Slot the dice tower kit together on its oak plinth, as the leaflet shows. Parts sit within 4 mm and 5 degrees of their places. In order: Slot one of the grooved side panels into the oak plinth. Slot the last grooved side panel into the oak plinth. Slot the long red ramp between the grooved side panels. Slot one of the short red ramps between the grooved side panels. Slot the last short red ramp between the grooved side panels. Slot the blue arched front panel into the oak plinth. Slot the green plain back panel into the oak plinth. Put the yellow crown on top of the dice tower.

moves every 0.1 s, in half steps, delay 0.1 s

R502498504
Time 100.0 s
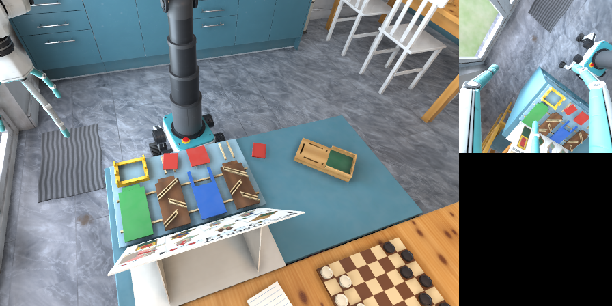C551 R381641385500600501589500546175t500404700i583548700m417548700e331536456

R502500504
R502512504e503508497
R501528502e503522497
R502546504e503538497
R501562502e504548494
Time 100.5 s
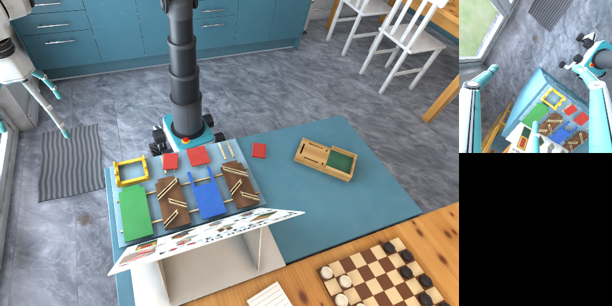C551 R381644385500600501589500546175t500404700i583548700m417548700e331539456

R502568504e504552494
R501568502e504554494
R502562504e503554497
R501560502e503554497
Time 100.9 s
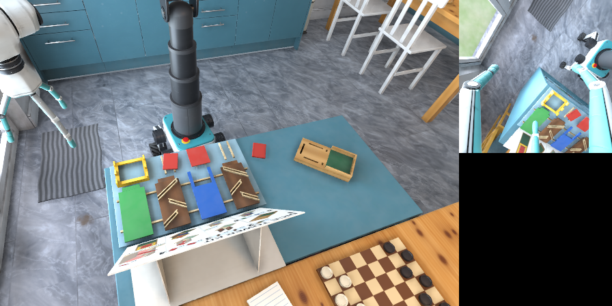C551 R381653385500600501589500546175t500404700i583548700m417548700e332545455

R502558504e503554497
R502558504e503552497
R502556504e503550497
R501554502e505546496
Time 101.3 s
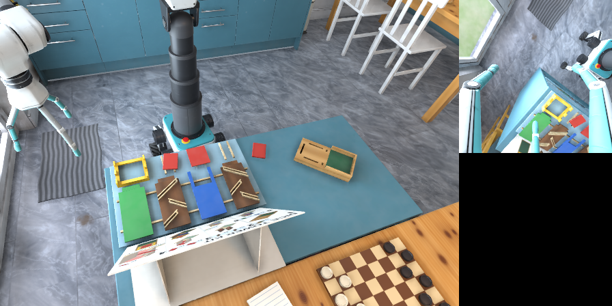C551 R381664385500600501589500546175t500404700i583548700m417548700e332555455

R502548504e505542496
R501536502e506532498
Re504516498
hold
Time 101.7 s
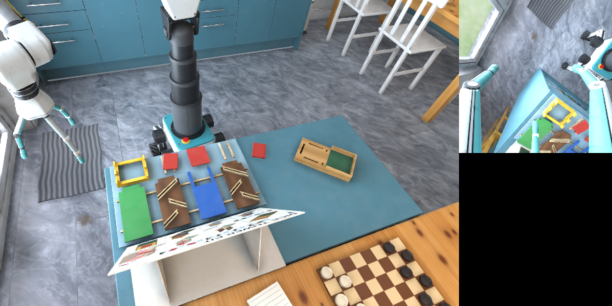C551 R381671385500600501589500546175t500404700i583548700m417548700e333560454

hold
hold
hold
R506500498500510500500t500504500i497498500m503498500
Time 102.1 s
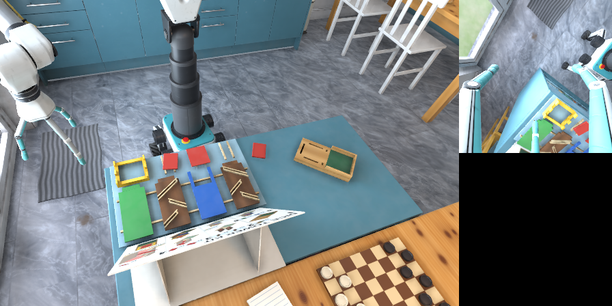C551 R381672385500600501589500546175t500404700i583548700m417548700e333560454

R509500492499522498500t500509500i492495500m508495500
R514500483499536498500t500512500i490494500m510494500
R519502474498548496500t500511500i490495500m510495500
R525504472498560496500t500504501i495497501m505497501
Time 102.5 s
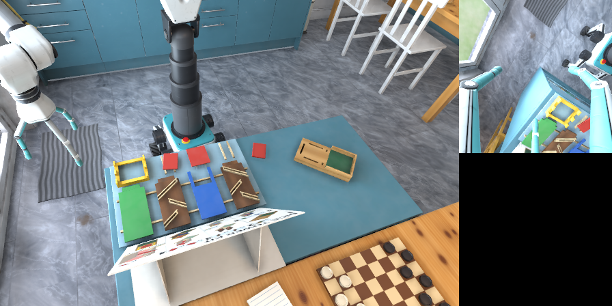C551 R381672384501600500593499538160t500414700i575543700m425543700e333561453

R530506470500570496500t500519502i476487503m524487503
R536508467500574496500t500503499i498499499m502499499
R540508466500576496500t500511501i486492501m514492501
R541510463501576497500t500492499i510506498m490506498
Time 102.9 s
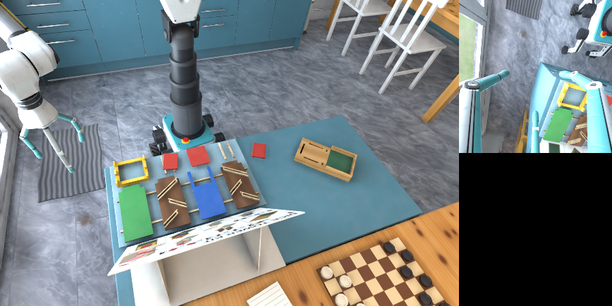C551 R386673378503600500600497499129t500427700i560535701m440535701e335571449

R545510463503578497500m492504498
R549510466503578497500t500493498i510506498
R553508466503578497500
R556504467503578497500
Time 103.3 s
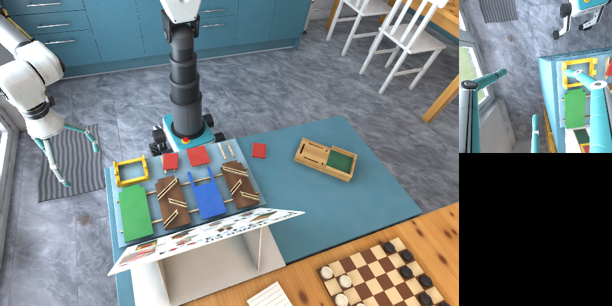C551 R393675372505600500591495459143t500422700i567539700m432539699e338582445

R556502469503578497500
R559504470504576498500
R564506471504576498500
R568508471504576498500
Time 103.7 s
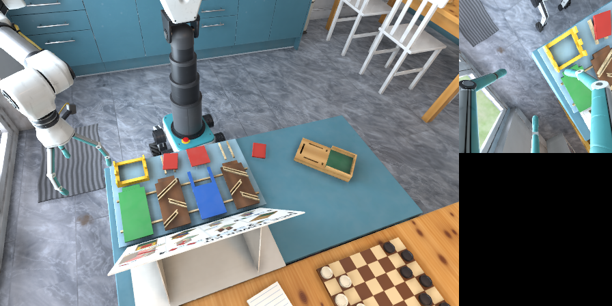C551 R402676367506600499567496426144t500422699i568539700m432539699e343593439

R570506470504578498500
R573504473504578500500
R575504472504578500500e561556461
R580504474504578500500
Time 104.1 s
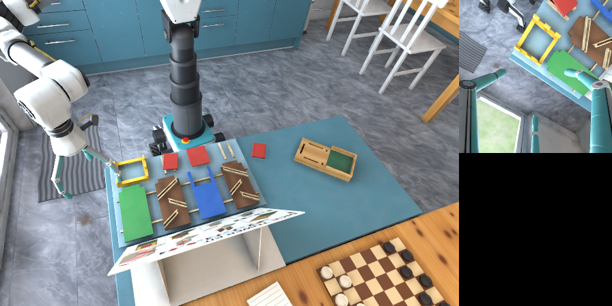C551 R413678362507600500532498405144t500422699i568539700m432539699e352604433

R582506473504578500500
R584506473504576500500
R587508474505576502500
R590510472503576503500
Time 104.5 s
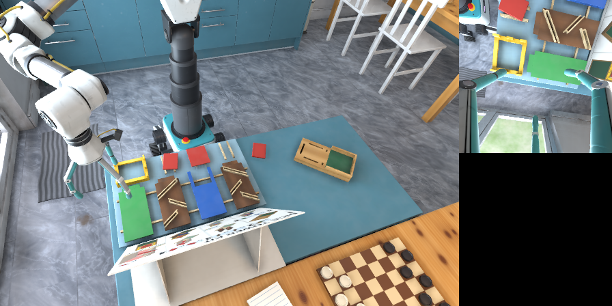C551 R425679357506600500491501400144t500422699i568539700m432539699e364612427

R591512474503578503500
R594510475503578503500
R595508479503578503500
R595506479502576504500
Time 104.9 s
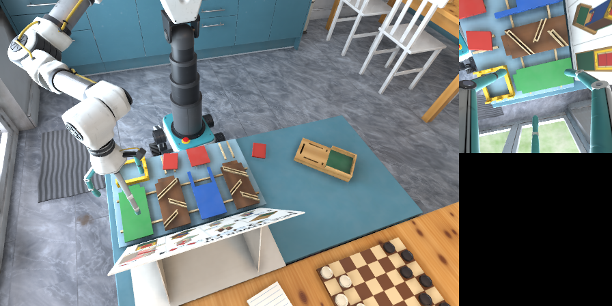C551 R437681353505600500456503410144t500422699i568539700m432539699e374617423

R596506480501576506500
R595506483501576506500
R591508485500574504500
R582516489500566504500
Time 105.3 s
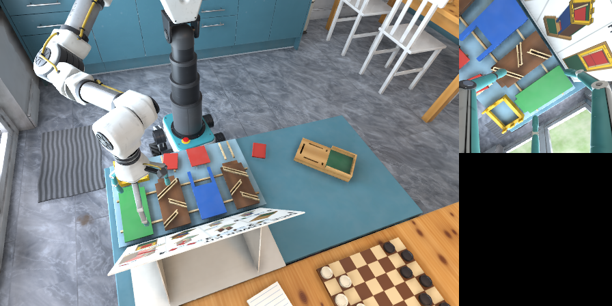C551 R453683349502600501421502439144t500422699i568539700m432539699e394623417

R569528492498556505500e575514492
R545544498499538503500
R524554500
R510544502
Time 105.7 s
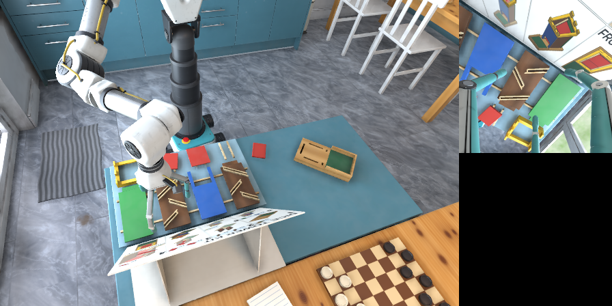C551 R463688347500600500407500464144t500422699i568539700m432539699e404626417

hold
hold
R500502504498500501500
R500498504
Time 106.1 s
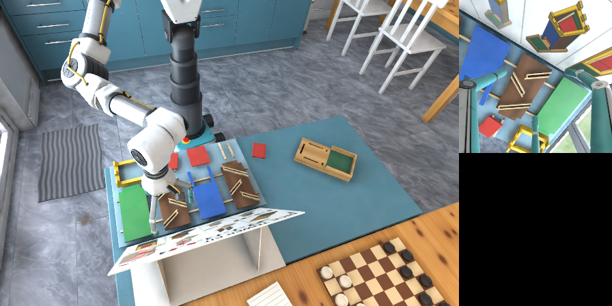C551 R464692347501600500406501466144t500422699i568539700m432539699e404627418

hold
Rt500492500i489493500m510495500
Ri487492501m514492501
Rt500493500i488493500m513492500
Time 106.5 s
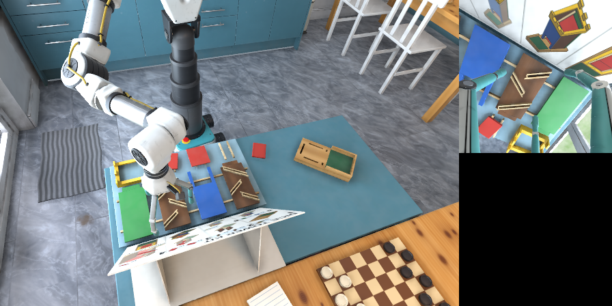C551 R464692347500600499406500466138t500416699i561535700m438536699e404627418

Rm507496500
Ri497498499
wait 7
R502494504
hold
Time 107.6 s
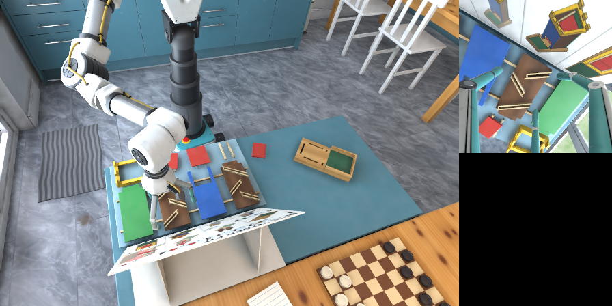C551 R464692347500600499406500466126t500412699i552530699m447530699e404627418

hold
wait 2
R499508507
R497518512
R497526512
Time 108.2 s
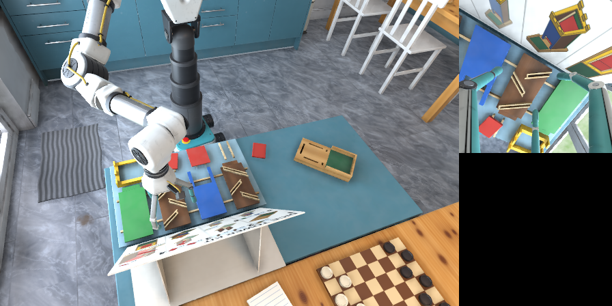C551 R464693347500600499406500466126t500412699i552530699m447530699e404627418

R497526508
R500526504
R500524504501500502500
R500518504
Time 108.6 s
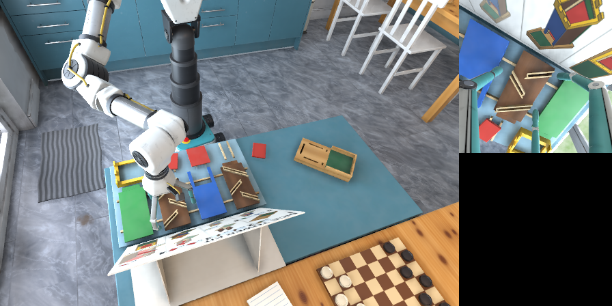C551 R463697348500600500406500466126t500412699i552530699m447530699e404629419

hold
hold
hold
hold
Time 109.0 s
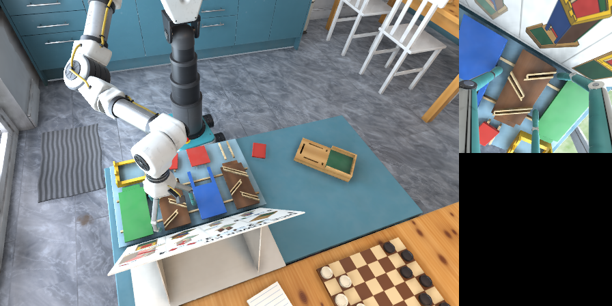C551 R463699349499600500406500466126t500412699i552530699m447530699e404629419

Rt500516502i489493500m512493500
R501496502t500527504
Rt500527503i491495500
Rt500527501
Rt500527500i497498500m502498500
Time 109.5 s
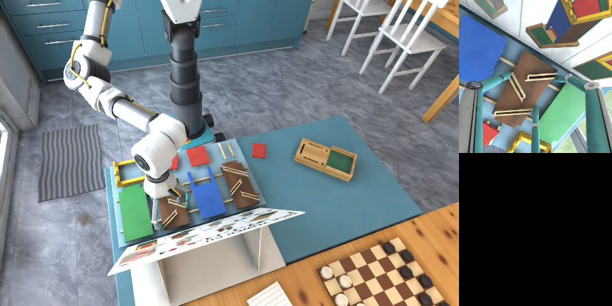C551 R463699349499600500406500466095t500437703i542526699m458526699e404629419

Rt500527499i496493500m503494500
Rt500527498i495485500m504487500
Rt500527498i494477499m505479499
Ri491474498m508475498
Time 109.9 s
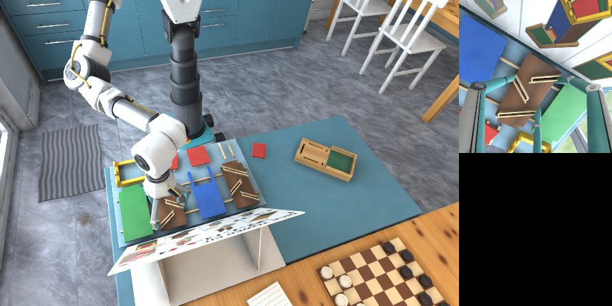C551 R463699349499600500406499466094t500444703i542532700m458531700e404629419

Ri488472497m511473497
hold
hold
R501474502
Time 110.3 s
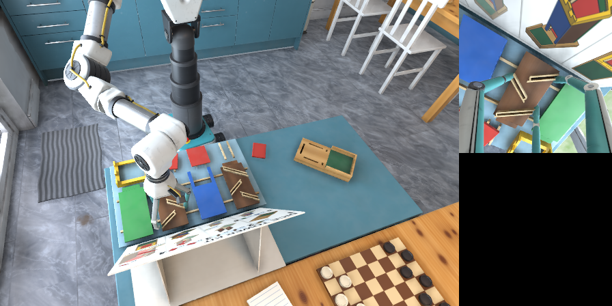C551 R463699349499600500406499466092t500440703i541526700m459526700e404629419

R503450503
R503422503
R502406504e490468482
R500390504
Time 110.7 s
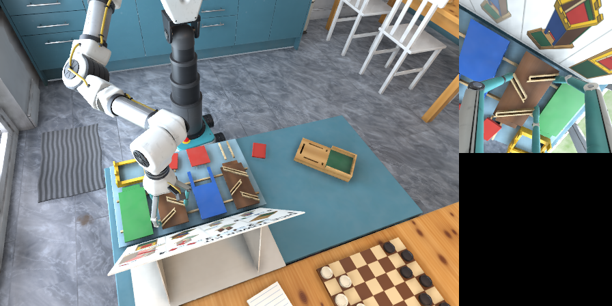C551 R463692349500600500406499466092t500439703i541526700m459526700e404627418

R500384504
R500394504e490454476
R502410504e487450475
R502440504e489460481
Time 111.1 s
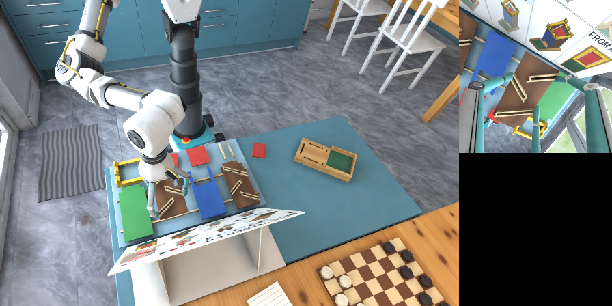C551 R463676349500600499406499466092t500439703i541526700m459525700e402621414

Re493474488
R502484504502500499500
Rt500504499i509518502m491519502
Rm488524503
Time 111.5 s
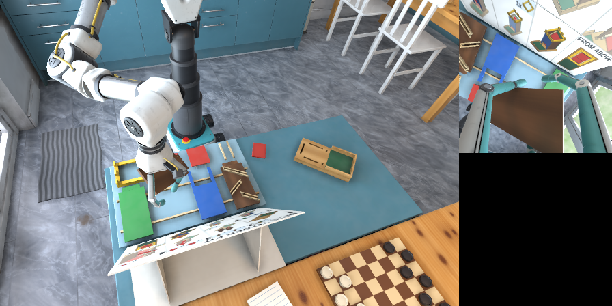C551 R463670349500600500406500466049t500470701i531504697m468505697e401617413

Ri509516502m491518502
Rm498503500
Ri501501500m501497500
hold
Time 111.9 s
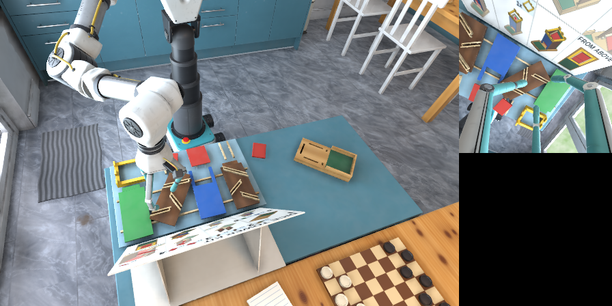C551 R463670349500600500406500466070t500472701i541524700m458526700e401617413

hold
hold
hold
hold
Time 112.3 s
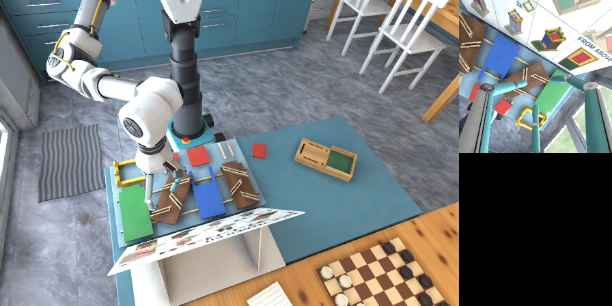C551 R464670349500600500406500466069t500472701i541524699m459524700e401617413

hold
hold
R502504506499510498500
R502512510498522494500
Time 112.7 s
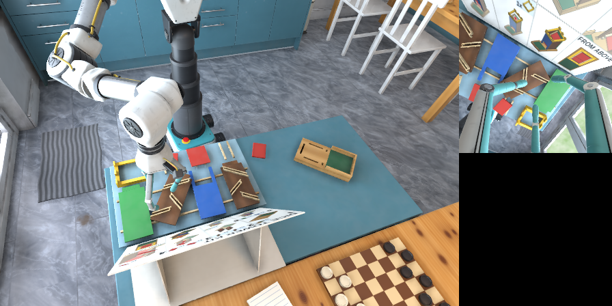C551 R464670349500600500406500467069t500472701i541524699m459524700e401617413

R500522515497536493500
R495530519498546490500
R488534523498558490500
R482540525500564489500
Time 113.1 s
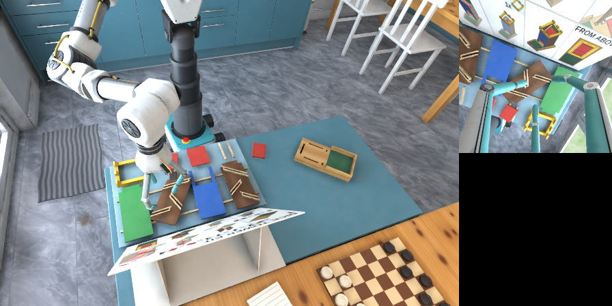C551 R464675351504600499401504488069t500472701i541524699m459524700e397622416

R476546525500562489500
R475552522501552491500
R481560517499534494500
R490562511501518497500
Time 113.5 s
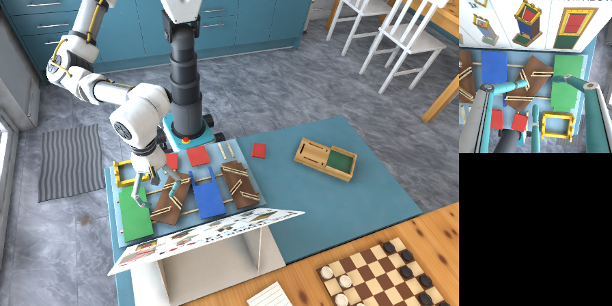C551 R460683354509600497402509517069t500472701i541524699m459524700e392629422

R496546506
hold
hold
hold
